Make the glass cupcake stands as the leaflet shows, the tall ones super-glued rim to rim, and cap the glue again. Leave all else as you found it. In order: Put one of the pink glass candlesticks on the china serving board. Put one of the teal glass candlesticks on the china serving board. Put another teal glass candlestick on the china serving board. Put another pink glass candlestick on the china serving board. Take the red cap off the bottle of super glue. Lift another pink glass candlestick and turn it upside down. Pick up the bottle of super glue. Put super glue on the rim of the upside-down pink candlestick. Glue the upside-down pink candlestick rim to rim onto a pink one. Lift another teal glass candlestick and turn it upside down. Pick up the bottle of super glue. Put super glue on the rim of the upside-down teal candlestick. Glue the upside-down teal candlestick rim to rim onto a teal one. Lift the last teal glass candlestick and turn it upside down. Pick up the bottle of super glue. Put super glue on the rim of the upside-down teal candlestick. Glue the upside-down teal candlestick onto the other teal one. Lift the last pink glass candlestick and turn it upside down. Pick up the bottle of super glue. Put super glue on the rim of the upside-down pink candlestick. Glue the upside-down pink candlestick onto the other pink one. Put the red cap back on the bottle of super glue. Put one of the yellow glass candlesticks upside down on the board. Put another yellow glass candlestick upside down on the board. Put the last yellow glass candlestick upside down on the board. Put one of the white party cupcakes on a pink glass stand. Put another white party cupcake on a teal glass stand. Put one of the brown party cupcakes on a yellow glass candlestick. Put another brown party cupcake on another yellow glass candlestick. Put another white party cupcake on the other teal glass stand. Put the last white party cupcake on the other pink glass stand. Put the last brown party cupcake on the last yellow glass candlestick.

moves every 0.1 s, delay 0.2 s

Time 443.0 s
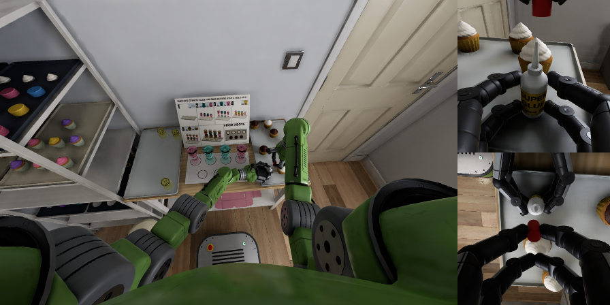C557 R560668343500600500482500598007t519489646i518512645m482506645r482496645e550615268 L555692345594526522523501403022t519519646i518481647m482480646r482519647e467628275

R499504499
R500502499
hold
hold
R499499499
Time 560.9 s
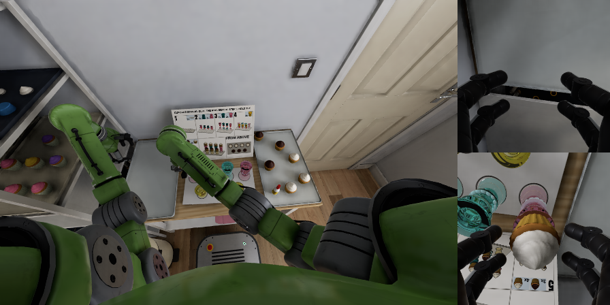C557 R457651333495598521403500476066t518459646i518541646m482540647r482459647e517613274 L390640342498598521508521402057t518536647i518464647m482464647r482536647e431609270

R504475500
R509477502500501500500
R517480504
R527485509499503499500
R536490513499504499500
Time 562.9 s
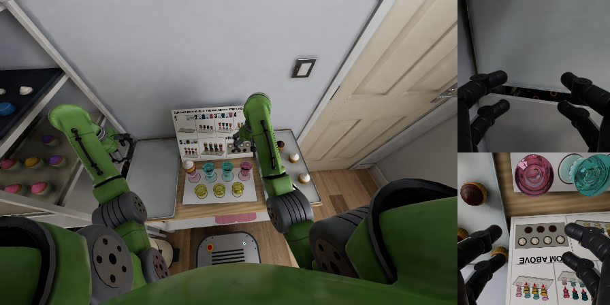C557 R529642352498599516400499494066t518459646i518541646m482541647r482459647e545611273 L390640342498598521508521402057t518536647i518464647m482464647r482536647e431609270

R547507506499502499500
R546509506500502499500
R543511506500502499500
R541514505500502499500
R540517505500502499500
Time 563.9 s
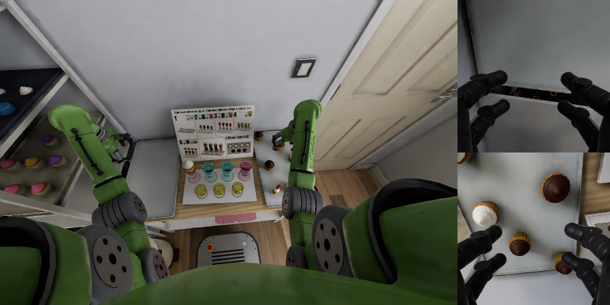C557 R575655359500599514400500501066t518459646i518541646m482541647r482459647e558617280 L390640342498598521508521402057t518536647i518464647m482464647r482536647e430609270

R537518503
R531519504
R524520503501501499500
R515522503
R507524503
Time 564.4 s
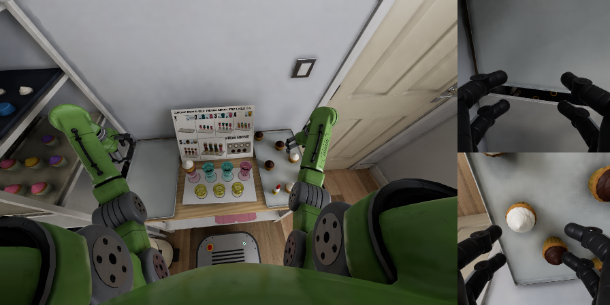C557 R593666361500599513400499503066t518459646i518541646m482541647r482459647e565620283 L390640342497598521508521402057t518536647i518464647m482464647r482536647e430609270

R502525502
R501524501
R500522501
R500520500
R499518500
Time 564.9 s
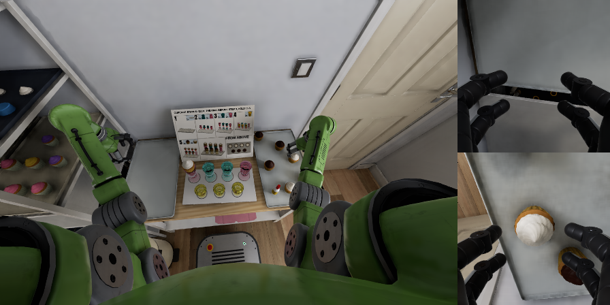C557 R597679363500599513400500504066t518459646i518541646m482541647r482459647e565624284 L390640342497598521508521402057t518536647i518464647m482464647r482536647e430609270

R500516500
R500514499
R500511498
R499508499
R499504499
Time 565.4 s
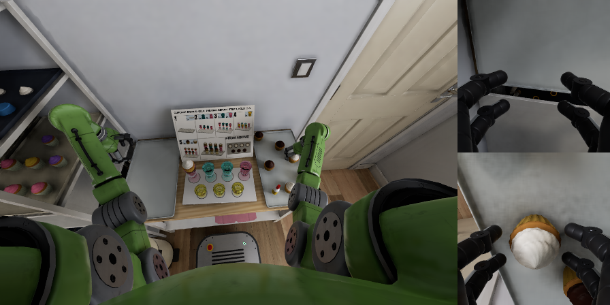C557 R597688363501599513400500504066t518459646i518541646m482541647r482459647e565626284 L390640342497598521508521402057t518536647i518464647m482464647r482536647e430609270

hold
R500500499
hold
hold
hold
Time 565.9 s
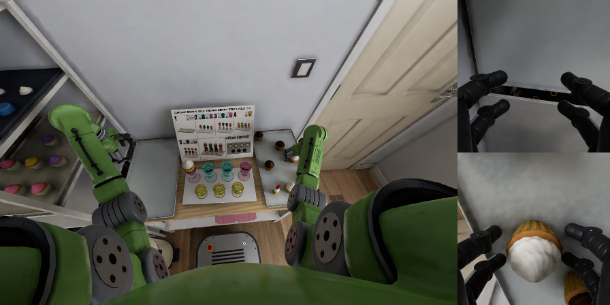C557 R596690363501599514400500504066t518459646i518541646m482541647r482459647e565627283 L390640342497598521508521402057t518536647i518464647m482464647r482536647e430609270

hold
hold
R499499499
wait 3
Rt500505500i500495500m500495500r500505500
hold
Rt500505500i500495500m500495500r500505500
Rt500505500i500495500m500495500r500505500
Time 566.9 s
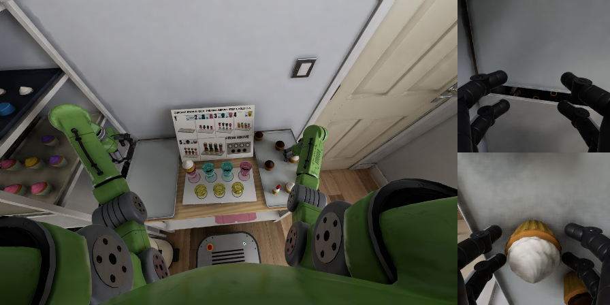C557 R596690363501599514400500504062t518461646i518539646m482539647r482461647e565627283 L390640342497598521508521402057t518536647i518464647m482464647r482536647e430609270

Rt500505500i500495500m500495500r500505500
Rt500505500i500495500m500495500r500505500
Rt500505500i500495500m500495500r500505500
Rt500504500i500495500m500495500r500505500
Rt500504500i500495500m500495500r500506500
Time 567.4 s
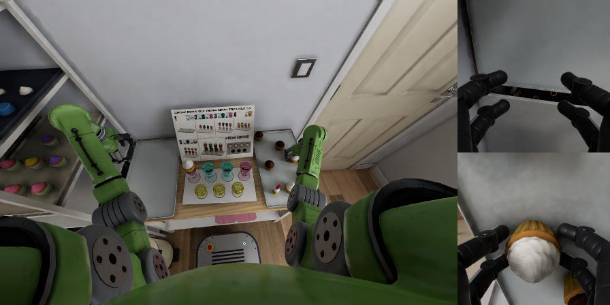C557 R596690363501599514400500504046t518469646i518532647m482531647r482468647e565627283 L390640342497598521508521402057t518536647i518464647m482464647r482536647e430609270

Rt500504500i500495500m500494500r500506500
Rt500504500i500495500m500494500r500506500
Rt500499500i500495500m500494500r500506500
Rt500502499i500496499m500495498r500505498
Rt500506499i500492498m500491497r500509497
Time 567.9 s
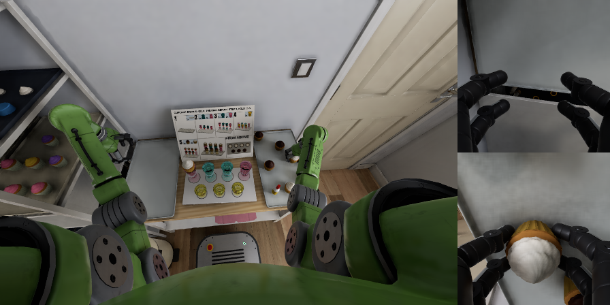C557 R596690363501599514400500504038t518473647i518527647m482526647r482474647e565627283 L390640342497598521508521402057t518536647i518464647m482464647r482536647e430609270

Rm500492497
Rt500506499
hold
hold
hold
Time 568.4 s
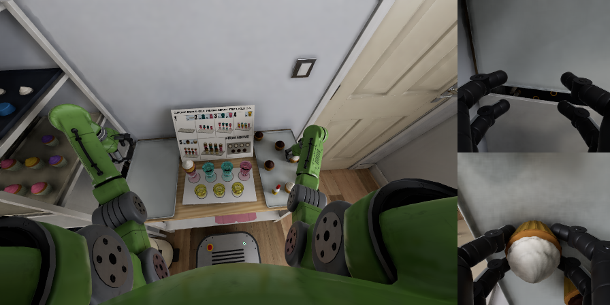C557 R596690363501599514400500504036t518474647i518526647m482525646r482475647e565627283 L390640342497598521508521402057t518536647i518464647m482464647r482536647e430609270

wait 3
R500498499
R500497499
R500495499
R500493499
R500489499
R500486499
R501482498
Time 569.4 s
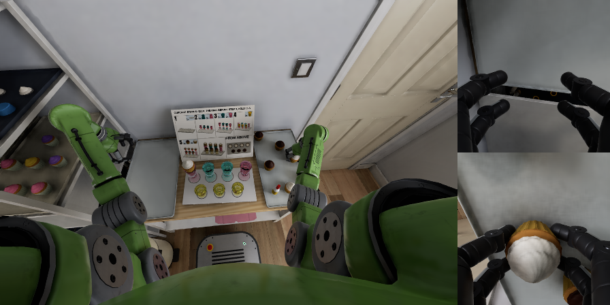C557 R596688363501599514400500504036t518474647i518526647m482525646r482475647e565626283 L390640342497598521508521402057t518536647i518464647m482464647r482536647e430609270

R501480497
R500476496
R500473496
R499471497
R498471498
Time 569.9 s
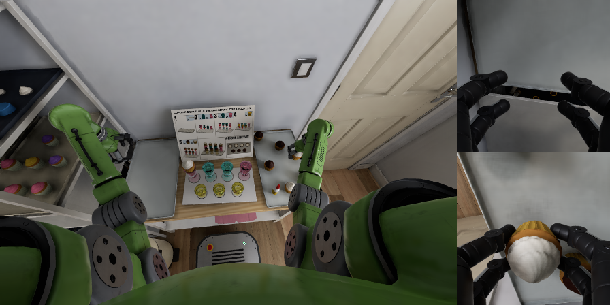C557 R596677362501599514400500504036t518474647i518526647m482525646r482475646e565623283 L390640342497598521508521402057t518536647i518464647m482464647r482536647e430609270

R492474497
R484477496
R473480496499499500500
R465481496
R460483495499498501500
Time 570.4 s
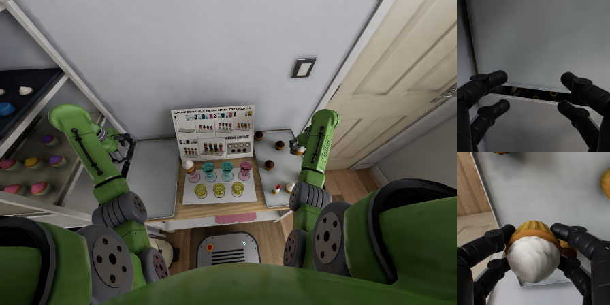C557 R591664361501599514400501504036t518474647i518526647m482525646r482475646e562619282 L390640342497598521508521402057t518536647i518464647m482464647r482536647e430609270

R458484494
R458484494500498501500
R459483494
R458483495
R458484495499499500500
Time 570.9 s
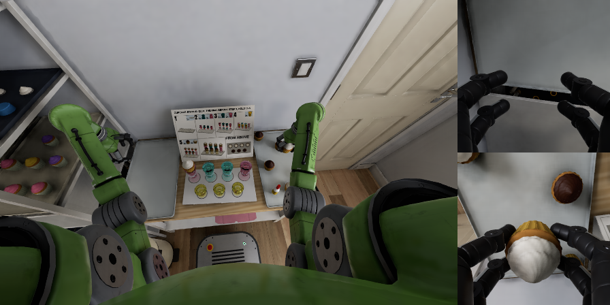C557 R571655358501599514400501501036t518474647i518526647m482525646r482475646e555616277 L390640342497598521508521402057t518536647i518464647m482464647r482536647e430609270

R458487494499498500500
R457489492500498501500
R457492490500498501500
R457495489e489499496
R456498489499498501500
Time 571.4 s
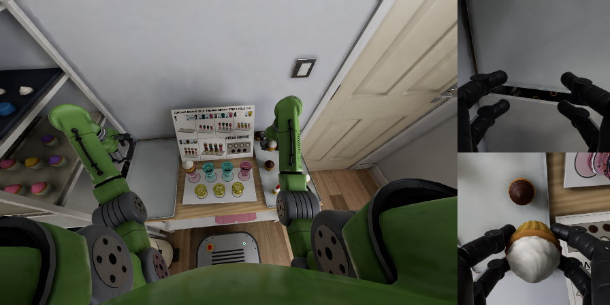C557 R548648355501599514400501499036t518474647i518526647m482524646r482475646e549612274 L390640342497598521508521402057t518536647i518464647m482464647r482536647e431609270

R456499489
R457499489500498501500
R457499490
R458498489
R459496489500498501500
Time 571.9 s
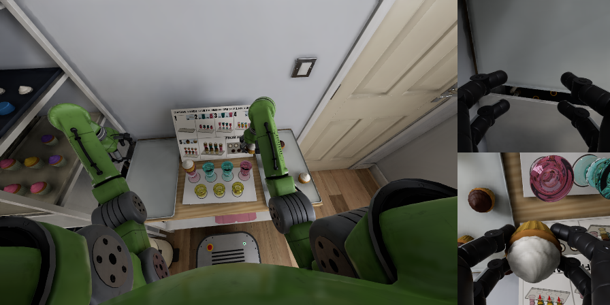C557 R523647350500599514400501496036t518474647i518526647m482524646r482475646e543611272 L390639342497598521508521402057t518536647i518464647m482464647r482536647e431609270

R460496488
R460497486500498501500
R462498485
R463498484500498501500
R466499484
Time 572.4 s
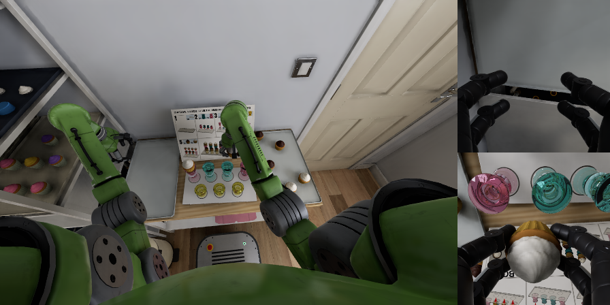C557 R501645343500599514400500493036t518474647i518526647m482524646r482475646e537608272 L390639342497598521508521402057t518536647i518464647m482464647r482536647e431609270

R468501484499498500500t500506498i500492497
R471503486
R475505488
R480507491
R485509494
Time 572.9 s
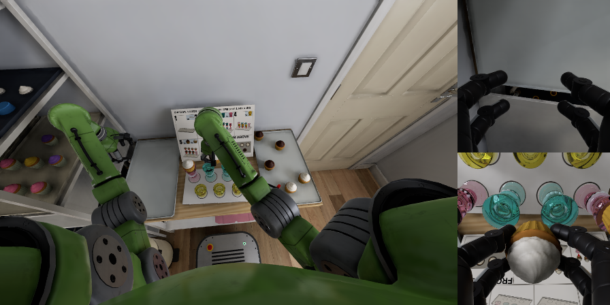C557 R485646337500599513400501491035t518474646i518525646m482524646r482475646e531607272 L390639342498598521508521402057t518536647i518464647m482464647r482536647e431609270

R490509496
R494510497
R498509498
R499509498
R500506499
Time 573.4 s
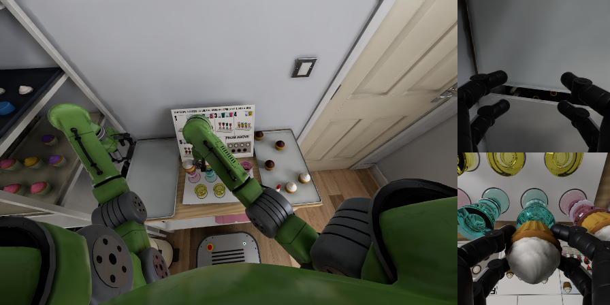C557 R479652335500599513400501491035t518474646i518525646m482524646r482475646e529609272 L390639342498598521508521402057t518536647i518464647m482464647r482536647e431609270

R501503499
hold
hold
hold
Re499509501
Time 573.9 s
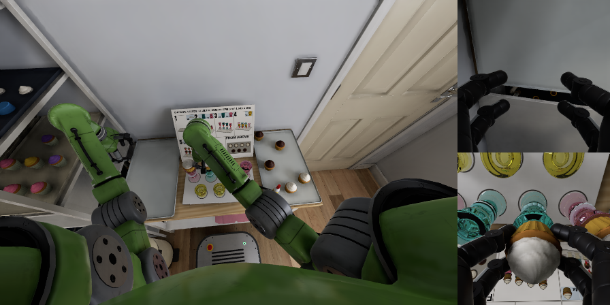C557 R479654334499599513400500491035t518474646i518525646m482524646r482475646e529610271 L390639342498598521508521402057t518536647i518464647m482464647r482536647e431609270

hold
hold
hold
R501500499
R501501499
R502502499
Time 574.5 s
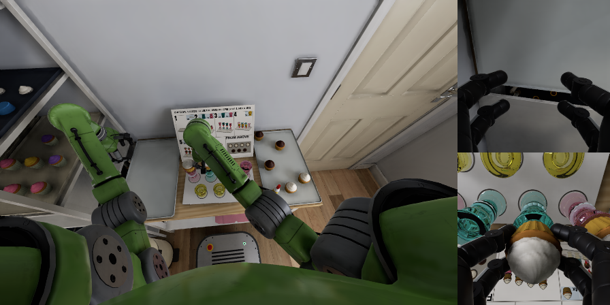C557 R479654334499599513400500491035t518474646i518525646m482524646r482475646e529611271 L390639342498598521508521402057t518536647i518464647m482464647r482536647e431609270

R502503500
Rm501494499
R501501500
R501502499
R501502498
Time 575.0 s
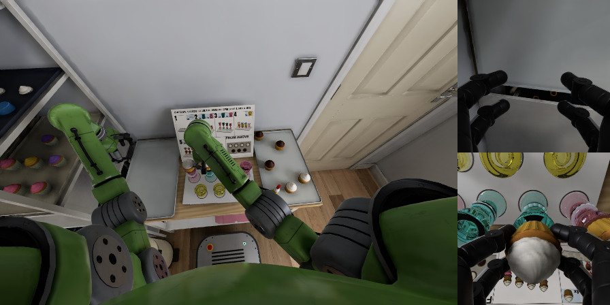C557 R479655335499599513400500491035t518474646i518526646m482525646r482475646e529612271 L390639342498598521508521402057t518536647i518464647m482464647r482536647e431609270

R501502498
hold
R501501499
R501501499
R501501499
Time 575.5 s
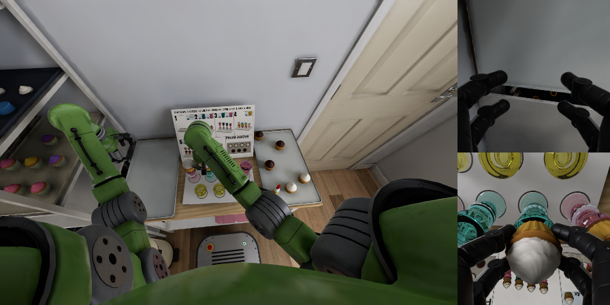C557 R479657335499599513400501491035t518475646i518526646m482525647r482475646e529612271 L390639342498598521508521402057t518536647i518464647m482464647r482536647e431609270

hold
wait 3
R501500499
hold
Ri501492498m501493498r501507498
R502499499
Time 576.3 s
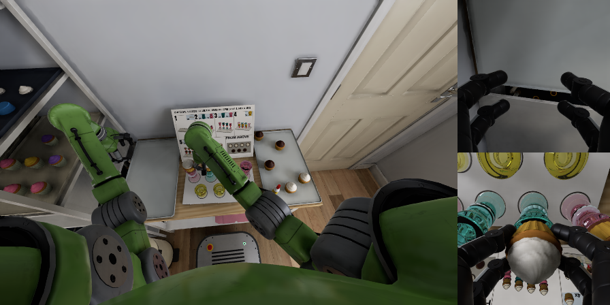C557 R479657334499599513400500491035t518475646i518526646m482525647r482475646e529613271 L390639342498598521508521402057t518536647i518464647m482464647r482536647e431609270

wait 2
Rt500504499i501494499m501495499r501506499
Rt500501500i500498500m500498500r500502500
Rt500499500i500501500m500501500r500499500
Rt500499500i500501500m500501500r500499500
Rt500498500i500502500m500502500r500498500
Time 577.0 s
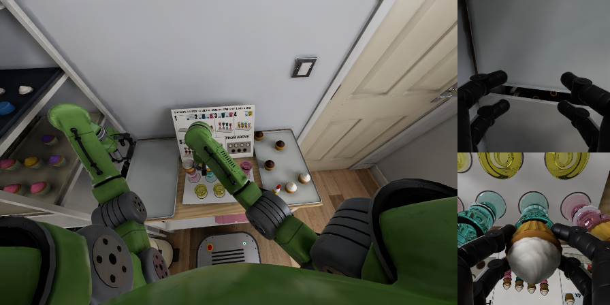C557 R479657334499599513400500491037t519474646i518527646m482525647r482475647e529613271 L390639342498598521508521402057t518536647i518464647m482464647r482536647e431609270

Rt500498500i500502500m500502500r500498500
Rt500494500i500506500m500507500r500493500
Rt500492500i500508500m500509500r500491500
hold
Rm500505500r500495500
hold
